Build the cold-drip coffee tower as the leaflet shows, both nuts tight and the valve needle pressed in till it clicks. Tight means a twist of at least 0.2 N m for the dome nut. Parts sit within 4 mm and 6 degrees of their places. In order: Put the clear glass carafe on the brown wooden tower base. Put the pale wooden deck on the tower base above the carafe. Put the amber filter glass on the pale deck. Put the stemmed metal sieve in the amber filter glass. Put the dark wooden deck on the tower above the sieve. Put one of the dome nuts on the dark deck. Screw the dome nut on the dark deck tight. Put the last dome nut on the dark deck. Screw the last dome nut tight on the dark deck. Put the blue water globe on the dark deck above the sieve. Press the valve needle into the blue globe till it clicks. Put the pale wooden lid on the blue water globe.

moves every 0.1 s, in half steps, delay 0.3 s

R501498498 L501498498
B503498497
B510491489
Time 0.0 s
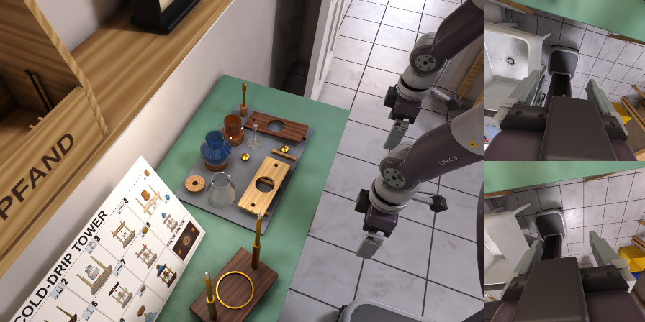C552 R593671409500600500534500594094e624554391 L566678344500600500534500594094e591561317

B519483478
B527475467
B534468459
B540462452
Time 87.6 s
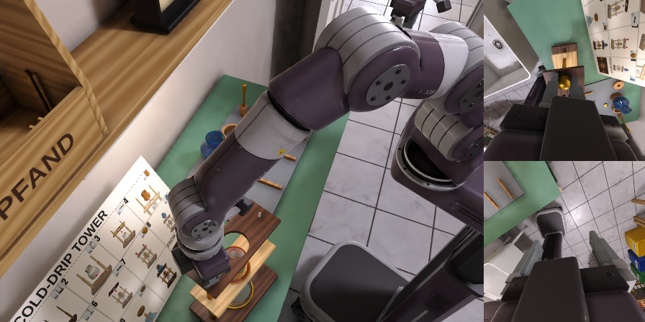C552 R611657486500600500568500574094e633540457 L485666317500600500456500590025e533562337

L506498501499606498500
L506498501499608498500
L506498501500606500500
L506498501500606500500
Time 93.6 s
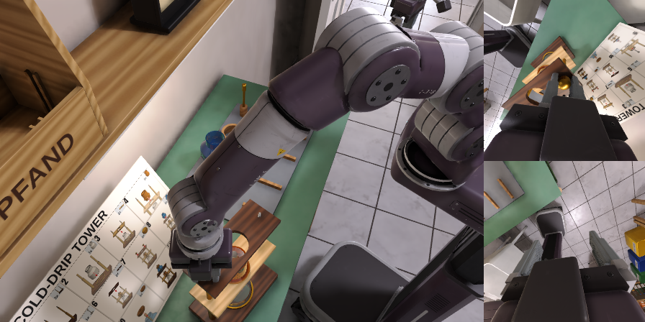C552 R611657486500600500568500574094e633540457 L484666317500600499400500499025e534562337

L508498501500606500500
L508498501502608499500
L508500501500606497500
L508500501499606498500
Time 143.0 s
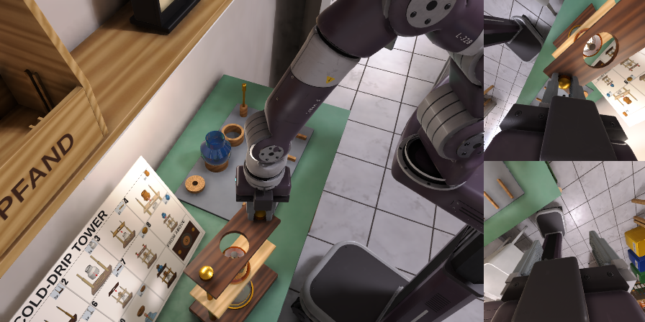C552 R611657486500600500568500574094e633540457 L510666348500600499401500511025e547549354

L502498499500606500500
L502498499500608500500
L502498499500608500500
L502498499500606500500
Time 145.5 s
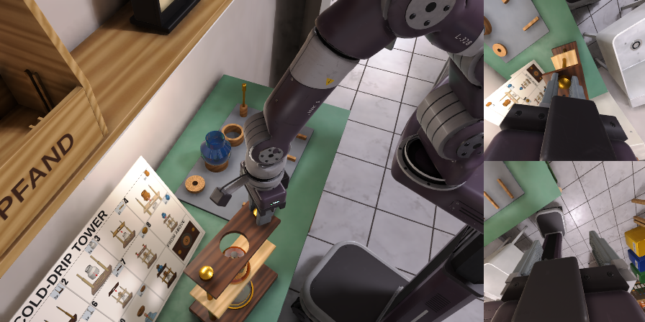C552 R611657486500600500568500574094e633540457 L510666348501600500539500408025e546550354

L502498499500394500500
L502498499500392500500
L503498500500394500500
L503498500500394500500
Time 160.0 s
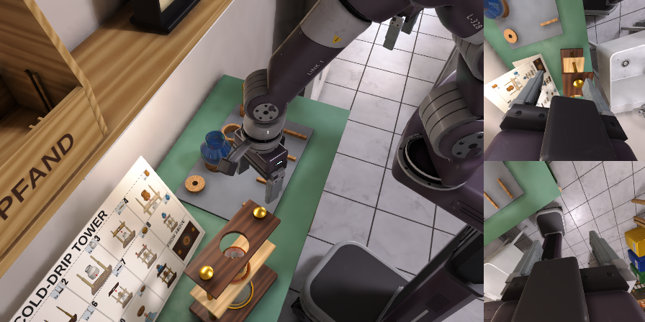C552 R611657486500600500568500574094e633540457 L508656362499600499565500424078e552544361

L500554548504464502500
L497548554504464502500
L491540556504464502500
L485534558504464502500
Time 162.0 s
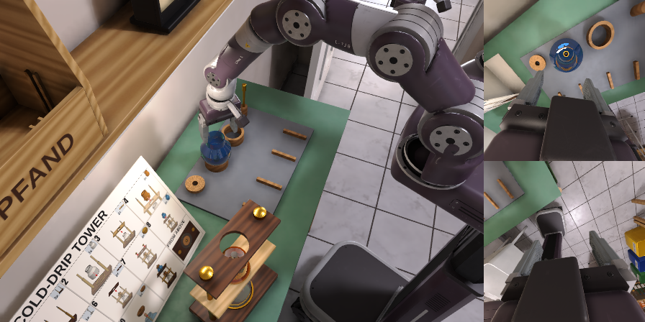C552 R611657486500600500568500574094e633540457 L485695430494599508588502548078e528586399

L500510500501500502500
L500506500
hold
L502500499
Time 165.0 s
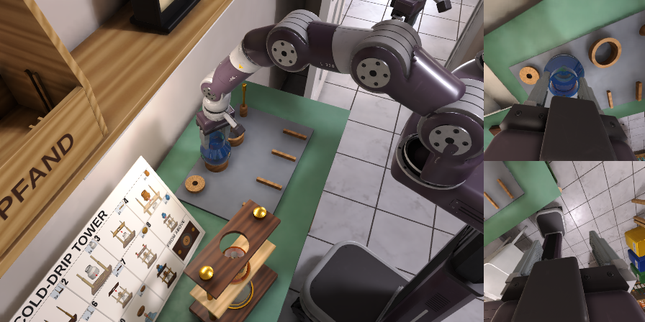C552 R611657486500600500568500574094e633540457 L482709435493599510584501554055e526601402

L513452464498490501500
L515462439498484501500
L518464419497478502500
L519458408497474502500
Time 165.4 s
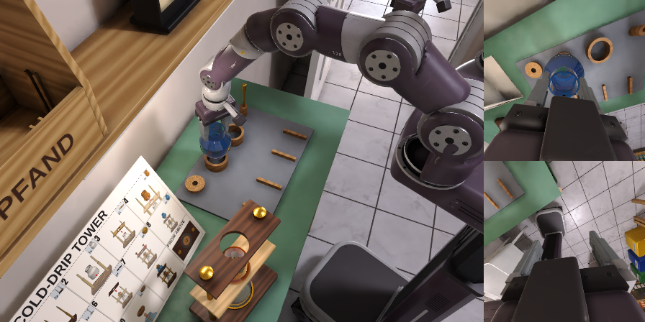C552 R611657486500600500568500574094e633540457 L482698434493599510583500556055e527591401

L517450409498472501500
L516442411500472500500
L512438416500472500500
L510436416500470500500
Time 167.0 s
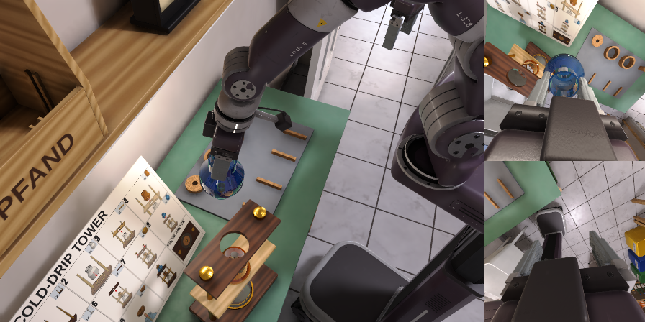C552 R611657486500600500568500574094e633540457 L491647365482598502513501599055e552544362

L529484411498476501500
L524496427498480501500
L515510455498488501500
L507520477498494501500
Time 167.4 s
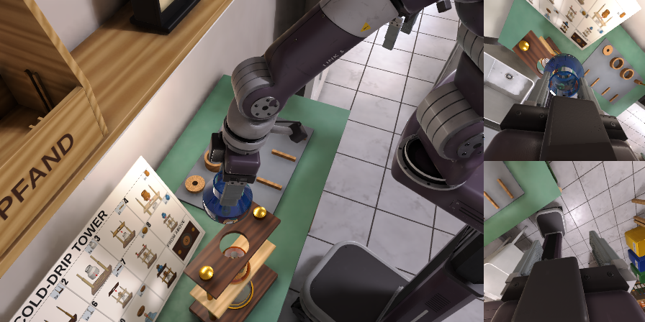C552 R611657486500600500568500574094e633540457 L494639347481598500495499600055e560539354

L503520490
L502514499500498500500
L501508502
L503504500
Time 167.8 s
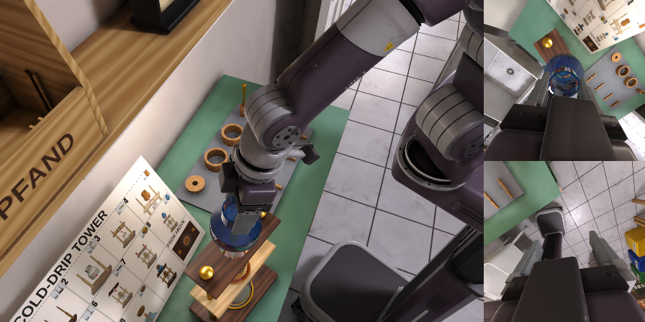C552 R611657486500600500568500574094e633540457 L498640333480598497483499599055e561540351

hold
hold
hold
hold
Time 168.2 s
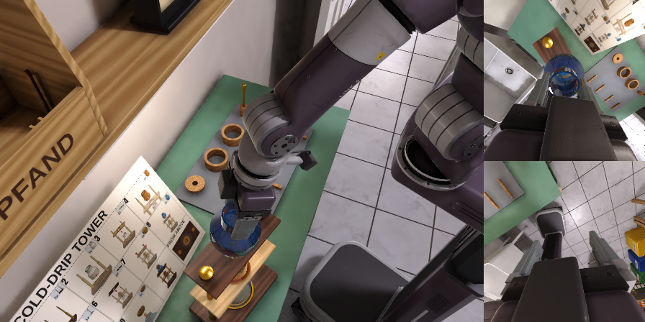C552 R611657486500600500568500574094e633540457 L498643333480598497482500598055e559541350

hold
L501496502
hold
L504498502
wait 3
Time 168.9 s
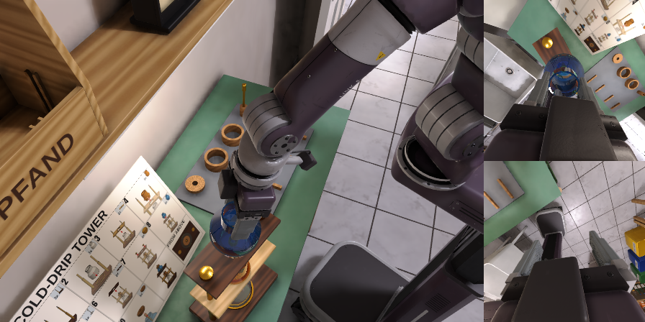C552 R611657486500600500568500574094e633540457 L498643333480598497482500598055e559541350

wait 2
L502498499
L503502498
L505504496
L503506498
L503508500
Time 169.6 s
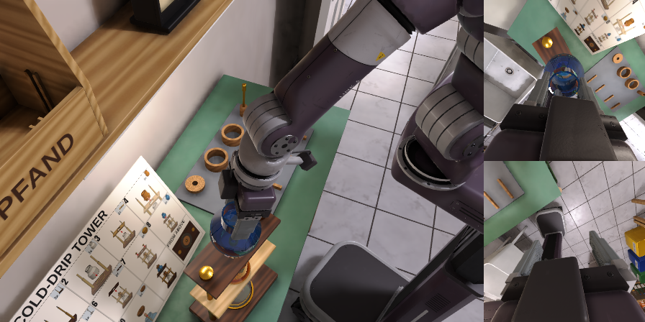C552 R611657486500600500568500574094e633540457 L498644333480598497482500598055e559541350

L503510500
L503508500500500497500
L500506500501500494500
L497504500501500492500
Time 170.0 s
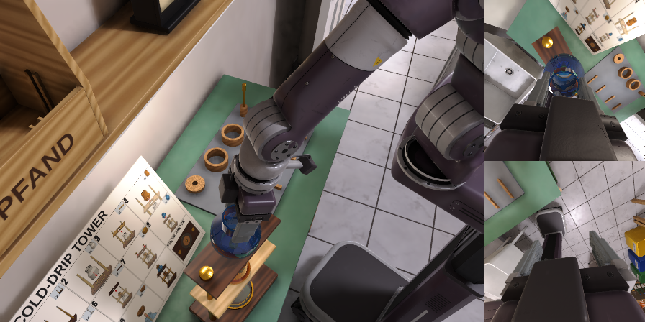C552 R611657486500600500568500574094e633540457 L498646333480598497482500598055e558542350

L496504498501500492500
L497504500499500493500
L498504501499500496500
hold
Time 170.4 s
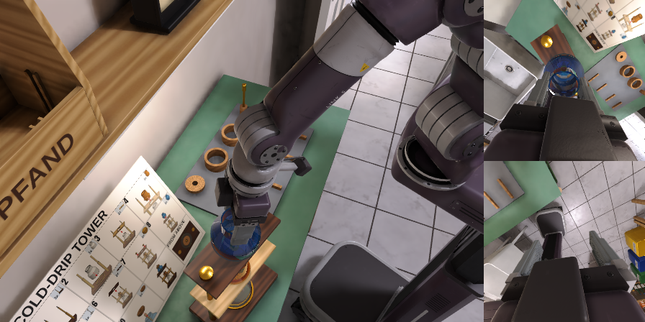C552 R611657486500600500568500574094e633540457 L498648332485599497481500598055e555543349

hold
L503496500500500500500
hold
hold
L503500500
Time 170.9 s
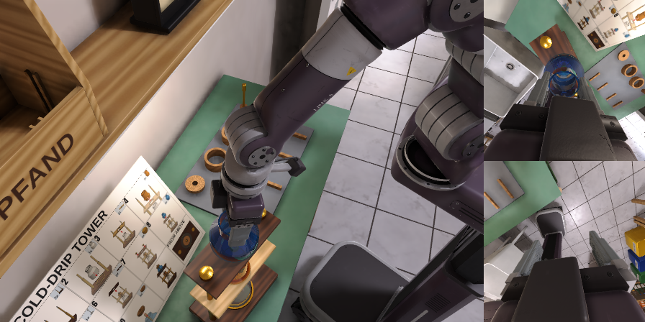C552 R611657486500600500568500574094e633540457 L497649333488599497481501598055e552544349

L503502500
hold
hold
L503500500500500500518
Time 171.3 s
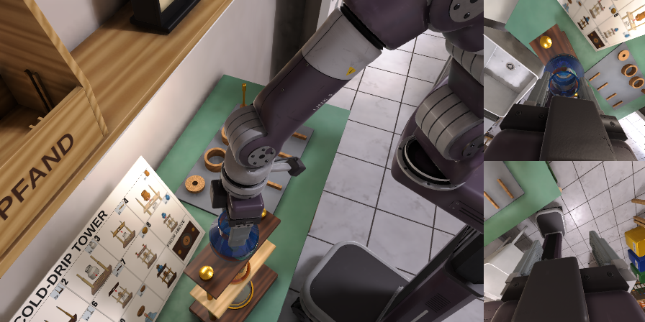C552 R611657486500600500568500574094e633540457 L497649333488599497481501598055e552545349

hold
hold
hold
L504488499
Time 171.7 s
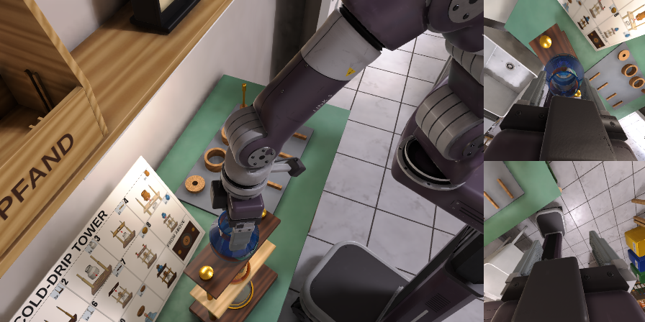C552 R611657486500600500568500574094e633540457 L497650333489599497481501598074e552545349

L508464501
L510452510500502500500
L510458525500506500500
L511474550500510503500
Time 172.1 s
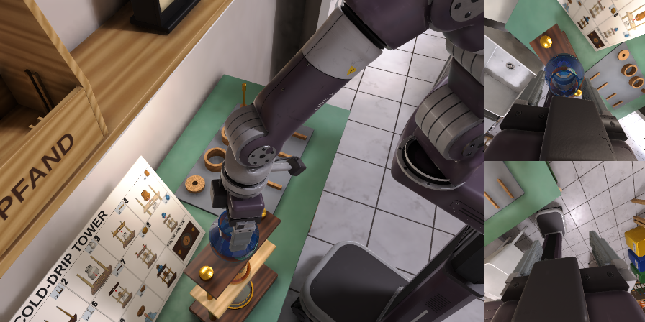C552 R611657486500600500568500574094e633540457 L497648333488599497481501598073e552544349

L507486579501514504500
L507496599501518504462
L509506608502520506500
L509512608502522506500
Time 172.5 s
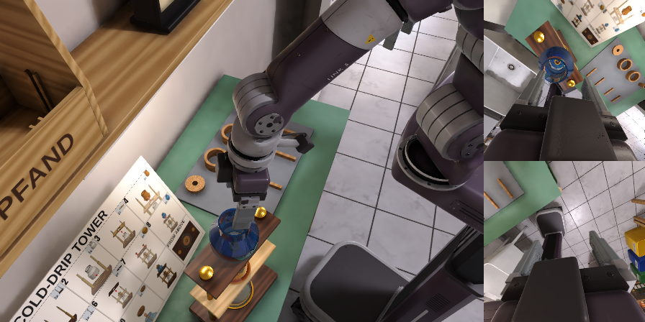C552 R611657486500600500568500574094e633540457 L499640341487599497487501599073e559540353

L508518606505524506500
L507528605505524506500
L506540600505524506500
L505546599507524505500
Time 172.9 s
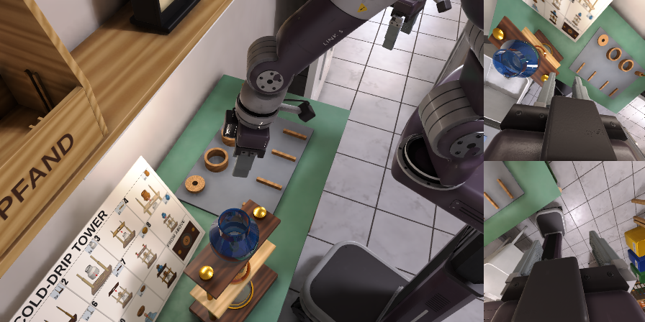C552 R611657486500600500568500574094e633540457 L500642364482598500503501600035e562539361

L504550599505524503500
L508550596504524502500
L512546598503526500500
L514542598503526500500
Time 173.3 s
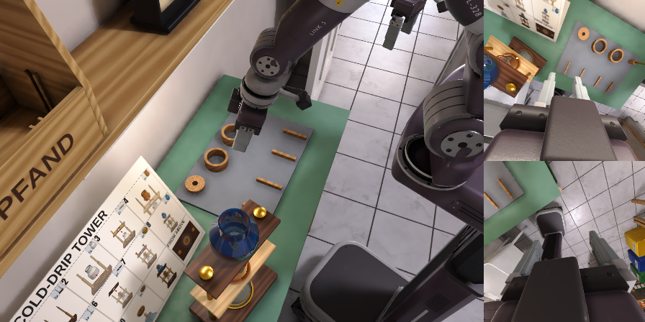C552 R611657486500600500568500574094e633540457 L500651386479598505521499598035e558542369

L514542598502526499500
L513542600502526499500
L511542601503526500500
L511540601503524500500
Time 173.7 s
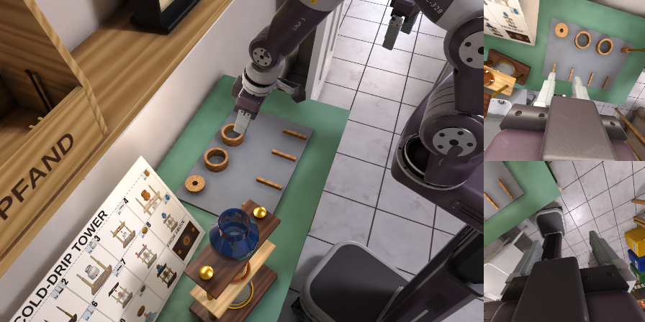C552 R611657486500600500568500574094e633540457 L502661408480598509539499592035e551549380

L514540601504524502500
L513540602505524503500
L513540600505524503500
L513542600507524505500
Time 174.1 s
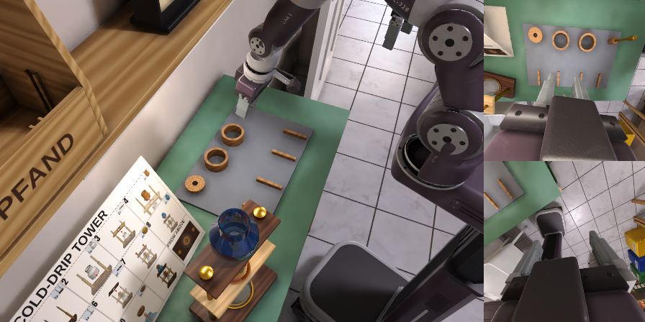C552 R611657486500600500568500574094e633540457 L504671430483598513555499583035e547558394

L507542602509524508500
L503542603513522513500
L504540602518522516500
L506540597520520515500
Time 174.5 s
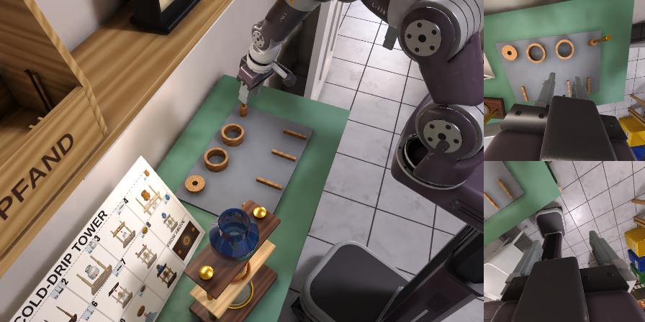C552 R611657486500600500568500574094e633540457 L506679450483597518568499573035e546570407

L507538586518518513500
L505536570514516512500
L501530550509510508500
L498526530505506503500
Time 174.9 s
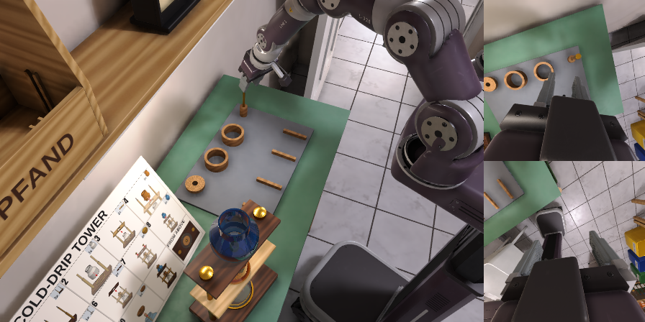C552 R611657486500600500568500574094e633540457 L507690475477592532580499560035e547583417

L496518514
L497512505
L498508501
L499506498
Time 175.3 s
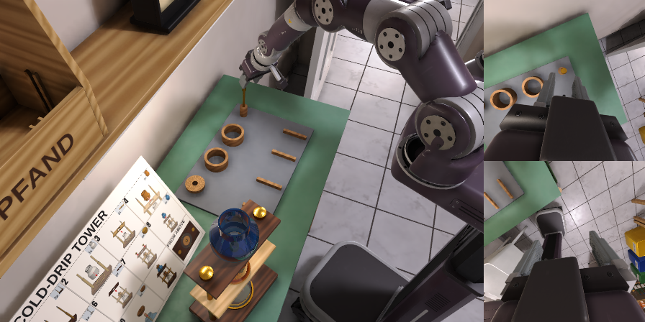C552 R611657486500600500568500574094e633540457 L507696485475589538584500554035e548594422

hold
hold
L502498499
hold
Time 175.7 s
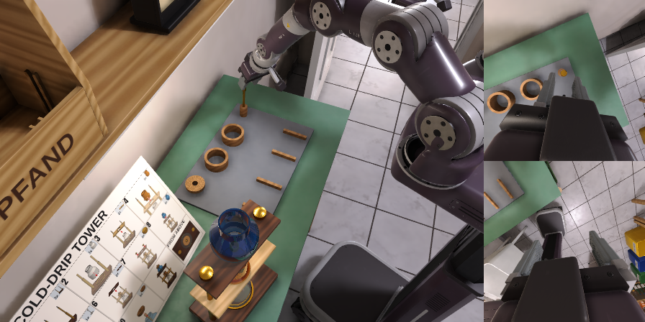C552 R611657486500600500568500574094e633540457 L506698485475589538584500554035e548597422

hold
hold
L500498497
L499498496
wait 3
L494514502501500502500
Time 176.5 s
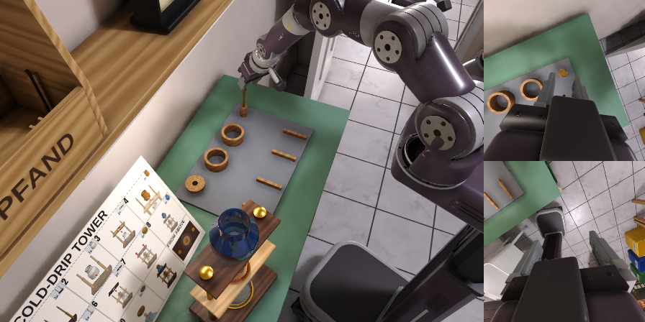C552 R611657486500600500568500574094e633540457 L506698485475589539584500554035e547597422

L487528510
L489530512
L492524509
L495518507
L497512502
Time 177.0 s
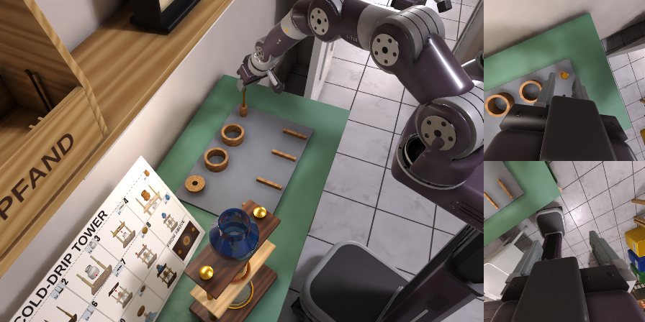C552 R611657486500600500568500574094e633540457 L504701487475589539584500554035e547601423

hold
hold
L502498499
L502498499500500500472
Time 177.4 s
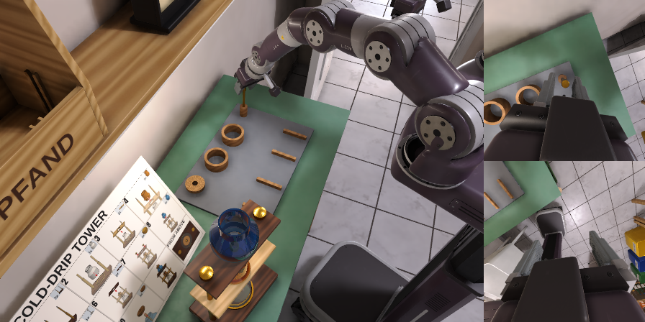C552 R611657486500600500568500574094e633540457 L503706489475589539584500554035e546608424

hold
hold
hold
hold
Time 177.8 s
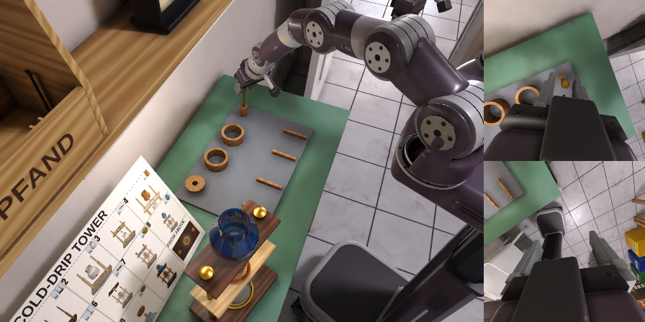C552 R611657486500600500568500574094e633540457 L503706489475589539584500554028e546608424

L500498497501500502494
hold
hold
hold
L500472497
